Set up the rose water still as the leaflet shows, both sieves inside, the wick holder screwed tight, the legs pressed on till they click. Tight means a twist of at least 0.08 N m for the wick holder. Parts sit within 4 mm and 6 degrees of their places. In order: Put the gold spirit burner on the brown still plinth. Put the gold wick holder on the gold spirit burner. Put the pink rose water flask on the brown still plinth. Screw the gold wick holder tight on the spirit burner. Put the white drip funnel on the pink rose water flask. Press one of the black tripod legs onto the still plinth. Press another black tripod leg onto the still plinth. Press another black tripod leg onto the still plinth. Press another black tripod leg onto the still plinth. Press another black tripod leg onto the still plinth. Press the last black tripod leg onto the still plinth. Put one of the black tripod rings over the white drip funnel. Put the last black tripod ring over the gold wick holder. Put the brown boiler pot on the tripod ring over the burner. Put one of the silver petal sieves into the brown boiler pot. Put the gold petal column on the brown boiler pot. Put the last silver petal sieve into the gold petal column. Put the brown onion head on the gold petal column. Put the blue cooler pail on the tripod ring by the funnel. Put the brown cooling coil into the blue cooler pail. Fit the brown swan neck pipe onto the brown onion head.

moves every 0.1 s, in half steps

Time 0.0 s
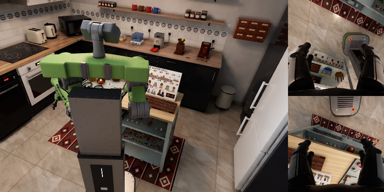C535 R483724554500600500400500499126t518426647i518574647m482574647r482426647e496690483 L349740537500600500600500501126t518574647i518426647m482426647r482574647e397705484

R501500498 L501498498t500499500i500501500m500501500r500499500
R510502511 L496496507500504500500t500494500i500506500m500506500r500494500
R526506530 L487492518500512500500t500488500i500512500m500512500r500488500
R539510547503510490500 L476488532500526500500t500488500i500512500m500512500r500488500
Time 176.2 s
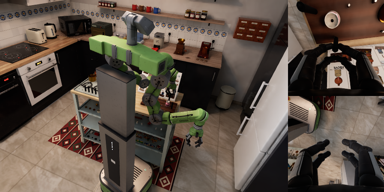C535 R604754471498600490598500482031t518476647i518523646m482524647r482476646e534716500 L579751620505599509413500550008t518510646i518486646m482495645r482504645e505695584

hold
hold
L502502504
hold
L501502503
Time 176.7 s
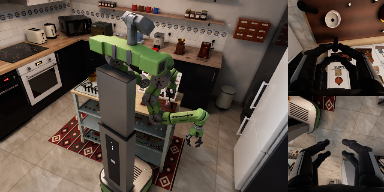C535 R604754471498600490598500482031t518476647i518523646m482524647r482476646e534716500 L579751620505599509413500550008t518510646i518486646m482495645r482504645e506695584

hold
hold
hold
L499502502499500497500
L497502501
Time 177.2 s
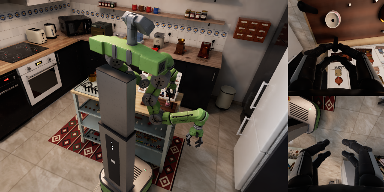C535 R604754471498600490598500482031t518476647i518523646m482524647r482476646e534716500 L579751620506599509413501550008t518510646i518486646m482495645r482504645e505695584

L497504501498500496500
L497506501
L496510502499500497500
L499512502
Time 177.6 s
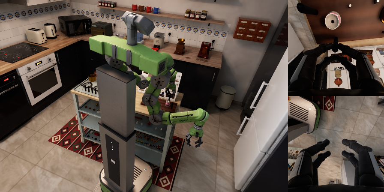C535 R604754471498600490598500482031t518476647i518523646m482524647r482476646e534716500 L578752619508599508413503550008t518510646i518486646m482495645r482504645e504696583

L501512503
L501512503
L500514504
L500514504
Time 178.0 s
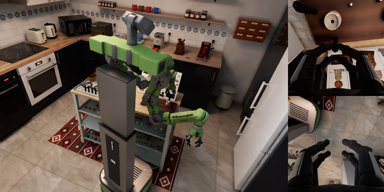C535 R604754471498600490598500482031t518476647i518523646m482524647r482476646e534716500 L578754619508599508413503550008t518510646i518486646m482495645r482504645e503697583

L501514503t501472483i499540473
L499514502i499540473
L499514502i499540473
L499514502i499540473
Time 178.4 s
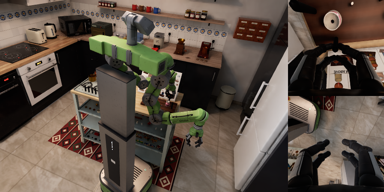C535 R603754471498600490598500482031t518476647i518523646m482524647r482476646e534716500 L579755619508599508413503550008t519510646i518486645m482495645r482504645e503697583

L499518502t499472483i499540473
L498522503
L496526502
L501504503
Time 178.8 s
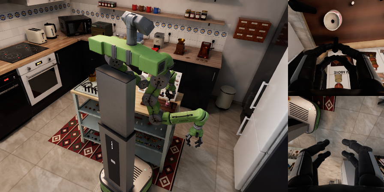C535 R603754471498600490598500482031t518476647i518523646m482524647r482476646e534716500 L579756619508599508413503550007t519510645i518486645m482495645r482504645e504697584

L499502502i499540474
hold
hold
hold
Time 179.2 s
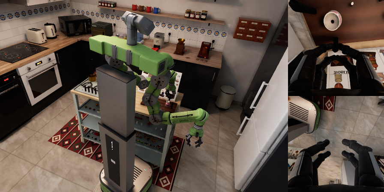C535 R604754471498600490598500482031t518476647i518523646m482524647r482476646e534716500 L579756619508599508413503550008t519510646i518487645m482495645r482504645e504697583

L501504503
L498504503t500477488i499534481m500531479r500469479
Lt500491496i500514494m500513493r500487493
Lt500501500i500501500m500500501r500500501
Lt500501500i500499500m500499500r500501500
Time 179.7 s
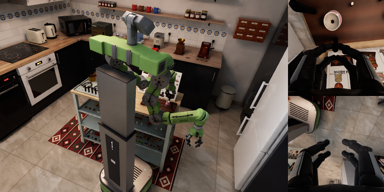C535 R604754471498600490598500482031t518476647i518523646m482524647r482476646e534716500 L579756619508599508413503550010t519511646i518485646m482494646r482506646e503697583

Lt500502500i500499500m500499500r500501500
Lt500502500i500499500m500498499r500501499
Lt500505500i500496500m500495500r500505500
Lt500507500i500491500m500488500r500512500
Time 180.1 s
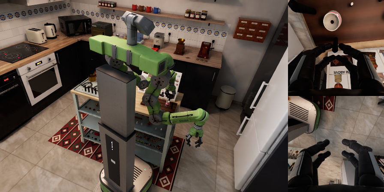C535 R604754471498600490598500482031t518476647i518523646m482524647r482476646e534716500 L578756619508599508413503550016t519514646i518483646m482492646r482508646e503697583

Li500491500
Li500495500r500509500
L501500503i500501500m500496500
L501480503i500504501m500498501r500502501
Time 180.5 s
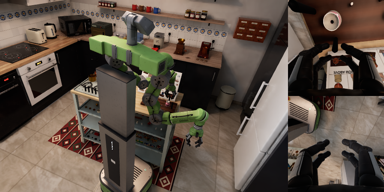C535 R604754471498600490598500482031t518476647i518523646m482524647r482476646e534716500 L578756619508599508413503550028t519520646i518476646m482481646r482519646e503697583

L498456503
L484432511
L462422519500498500500i500501500
L430434535499488502500
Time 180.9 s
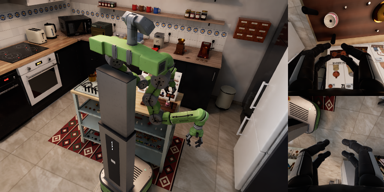C535 R604754471498600490598500482031t518476647i518523646m482524647r482476646e534716500 L575743621509599509413503550025t519520646i518479647m482480647r482520647e502697584

L400454549497476501500
L384474556495466501500
L380486558495460501500
L379496560496460502500
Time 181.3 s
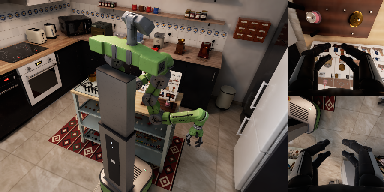C535 R603754471498600490598500482031t518476647i518523646m482524647r482476646e534716500 L553735630508599508405505530025t519520646i518479647m482480647r482520647e489701586

L379500560496462502500
L380502558496464502500
Re509502496 L380504555496464502500e442498491
Re509504496 L376506553498466503500e441488485
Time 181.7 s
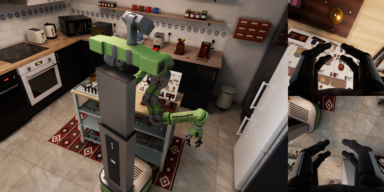C535 R604754471498600490598500482031t518476647i518523646m482524647r482476646e534716500 L528734641506600508400506504025t519520646i518479647m482480647r482520647e477704587

Re509504496 L374506550498466503500e444486485
L373506547497464501500
L372504544497462501500
L372504541497462501500
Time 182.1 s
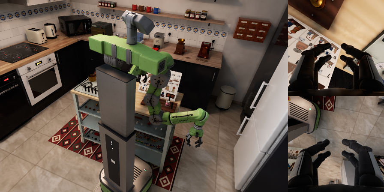C535 R604754471498600490598500482031t518476647i518523646m482524647r482476646e534717500 L502734650505600507402506479025t519520646i518479647m482480647r482520647e466702586

L371506539496462502500
L370508533496462502500
L370506529499462502500
L369506523499460502500
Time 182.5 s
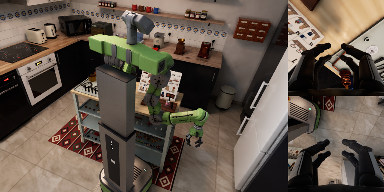C535 R604754471498600490598500482031t518476647i518523646m482524647r482476646e534717500 L476734656503600507411506454025t519520646i518479647m482480647r482520647e458703586

L368508520497460501500
L369508516496462502500
L368510513496464502500
L368510509497464501500
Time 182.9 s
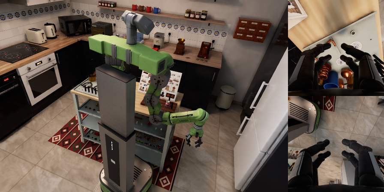C535 R604754471498600490598500482031t518476647i518523646m482524647r482476646e535717500 L449734659502600505427505432025t519520646i518479647m482480647r482520647e450702588

L368510506497464501500
L368510502497464501500
L367510499496466502500
L367510496498466503500
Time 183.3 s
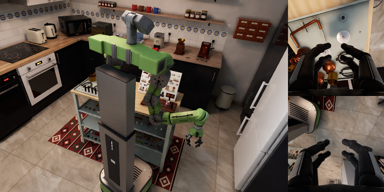C535 R604754471498600490598500482031t518476647i518523646m482524647r482476646e535717500 L422735659501600503446504416025t519520646i518479647m482480647r482520647e442701591

L368510494499468502500
L369512493497468501500
L368512490497468501500
L369514488499466502500
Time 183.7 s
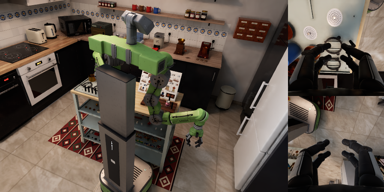C535 R604754471498600490598500482031t518476647i518523646m482524647r482476646e535717500 L395736656501600502467502406025t519520646i518479647m482480647r482520647e430699595

L369518488498464503500
L369522488496460502500
L371526489497458501500
L384536490499470502500
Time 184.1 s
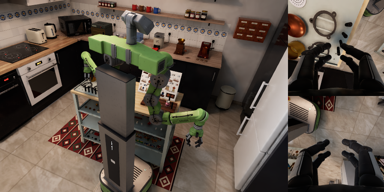C535 R604754471498600490598500482031t518476647i518523646m482524647r482476646e535717500 L368740653501600500494500400025t519520646i518479647m482480647r482520647e416695599

L404544493
L438550498
L468548502
L490534505
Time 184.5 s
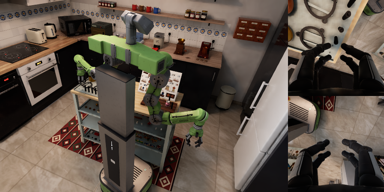C535 R603754471498600490598500482031t518476647i518523646m482524647r482476646e535717500 L354748651501600499500499400025t519520646i518479647m482480647r482520647e408692600

hold
L499506506
hold
L497508505
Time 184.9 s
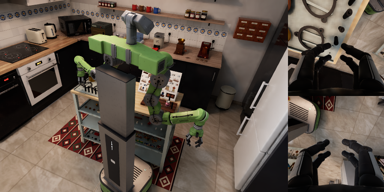C535 R604754471498600490598500482031t518476647i518523646m482524647r482476646e535717500 L354750651500600500500500400025t519520646i518479647m482480647r482520647e409692600

L497524505
L497542505
L497550505
L497548505
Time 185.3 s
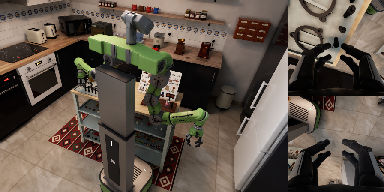C535 R604754471498600490598500482031t518476647i518523646m482524647r482476646e535717500 L354756651500600500500500400025t519520646i518479647m482480647r482520647e408693600

L498532503
hold
hold
Lt500499501i500503500m500503500r500497500
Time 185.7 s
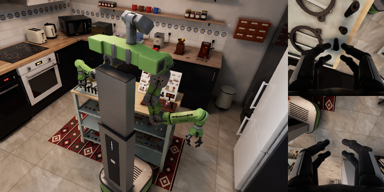C535 R604754471498600490598500482031t518476647i518523646m482524647r482476646e535717500 L354759651500600500500500400025t519520646i518479647m482480647r482520647e409693600

Lt500496501i500506500m500506500r500494500
hold
Lt500494500i500506500m500506500r500494500
Lt500494500i500506500m500506500r500494500
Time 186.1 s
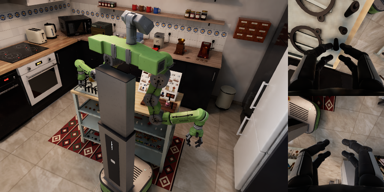C535 R604754471498600490598500482031t518476647i518523646m482524647r482476646e535717500 L354759651500600500500500400015t519516647i518485647m482485647r482515647e409693600

Lt500494500i500506500m500506500r500494500
Lt500499499i500501499m500506499r500494499
Lm500506500r500494500
Lt500493497i500509496m500506497r500494497
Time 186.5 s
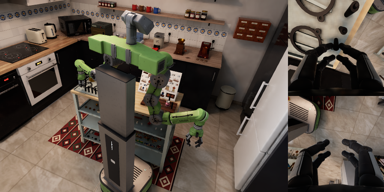C535 R604754471498600490598500482031t518476647i518523646m482524647r482476646e535717500 L354759651500600500500500400013t519514647i518485647m482492647r482508647e409693600

Lt500481492i500526488m500521489r500479489
Lt500471485i500539476m500533476r500467476
Lt500468481i500544470m500537471r500463471
Li500544470
